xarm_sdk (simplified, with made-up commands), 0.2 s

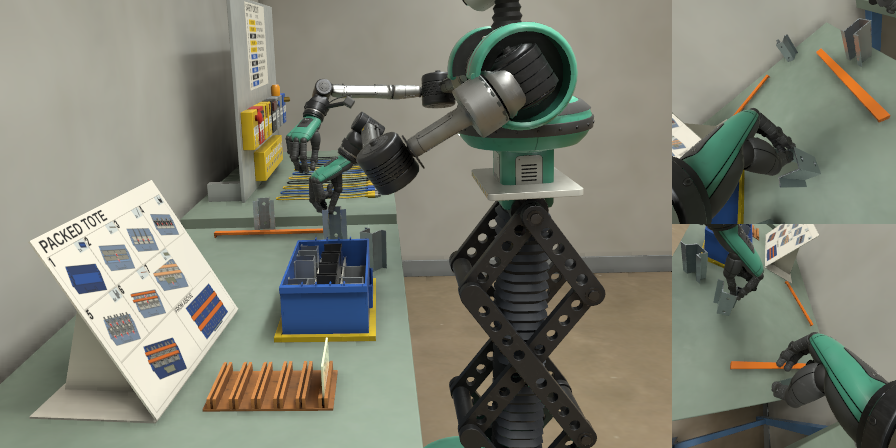R 481 -343 177, 0 0 -100, 50 87 0, 24, tips 15 27 124, 23 66 125, 6 67 125, -10 40 66, -21 40 59. L 416 -122 111, 0 1 -100, -99 -12 0, 0, tips 15 -39 124, 25 -49 125, 6 -52 125, -9 -40 61, -21 -39 55. Base. Camera 278 1549 507, 7 -97 -25, -100 -6 -4
right.set_servo_cartesian([480.8, -342.7, 176.9, -179.9, 0.0, 150.0])
right.set_gripper_position(211)
right.move_thumb(15.2, 27.5, 123.9)
right.move_index(23.4, 66.1, 125.2)
right.move_middle(6.1, 66.5, 124.7)
right.move_ring(-9.7, 40.0, 65.7)
right.move_little(-21.5, 39.5, 59.1)
left.set_servo_cartesian([416.1, -122.3, 110.7, -180.0, 0.4, -83.0])
left.set_gripper_position(0)
left.move_thumb(14.7, -39.0, 124.1)
left.move_index(24.6, -49.5, 125.5)
left.move_middle(6.2, -51.6, 124.9)
left.move_ring(-9.4, -40.1, 60.8)
left.move_little(-20.7, -39.3, 54.9)
base.move(0.0, 0.0, 0.0)

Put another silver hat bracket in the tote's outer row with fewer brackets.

right.set_servo_cartesian([480.8, -342.6, 177.2, -179.9, 0.1, 150.0])
right.set_gripper_position(212)
right.move_thumb(15.3, 27.3, 123.9)
right.move_index(23.4, 66.2, 125.2)
right.move_middle(6.0, 66.6, 124.7)
right.move_ring(-9.7, 39.9, 65.6)
right.move_little(-21.2, 39.5, 58.5)
left.set_servo_cartesian([415.9, -123.0, 130.0, -180.1, 0.5, -83.0])
left.set_gripper_position(4)
left.move_thumb(21.0, -77.6, 101.7)
left.move_index(17.2, -29.1, 114.8)
left.move_middle(4.4, -33.2, 113.2)
left.move_ring(-9.9, -40.2, 58.1)
left.move_little(-20.5, -39.5, 53.6)
base.move(0.0, -0.2, 0.0)
